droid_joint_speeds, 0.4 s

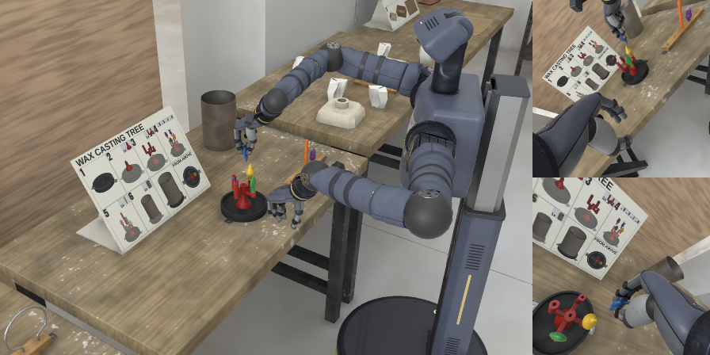R joints 99 11 -100 85 -118 88 -81, 609 -11 973, 0 -1 -100, 92 -40 0, 5, tips 14 35 124, 25 55 126, 7 56 125, -10 43 56, -22 42 51. L joints 11 101 -17 132 90 -42 7, 405 302 963, 1 0 -100, -82 57 -1, 30, tips 15 -24 124, 24 -69 126, 6 -70 125, -10 -41 66, -21 -39 60. Torso joints 657. Base. Camera 160 1525 1887, 20 -82 -54, -97 -24 0

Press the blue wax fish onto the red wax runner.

[-0.06, -0.44, 0.00, -0.59, 0.02, -0.04, -0.08, 1.00, 0.002, 0.013, -0.006, -0.001, -0.005, -0.002, -0.001, -0.006, -0.004, 0.000, 0.000, 0.000, 0.000, 0.000, 0.000, 0.00, -0.01, 0.01, 0.00, 0.00, -0.01, 0.00, 0.68, 0.000, 0.000, 0.000, 0.000, 0.000, 0.000, 0.000, 0.000, 0.000, 0.000, 0.000, 0.000, 0.000, 0.000, 0.000, 0.000, 0.000, 0.000, 0.000]
